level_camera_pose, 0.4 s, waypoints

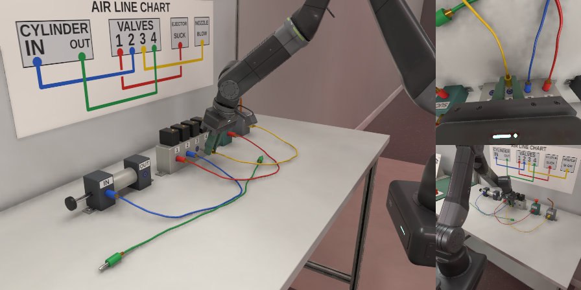R -20 372 1014, -29 94 18, -54 0 -84, 14. Camera 419, 0 33 94, 100 0 0
R495593504471594518446500416014

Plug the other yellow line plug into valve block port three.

R493593505471594518446500416000
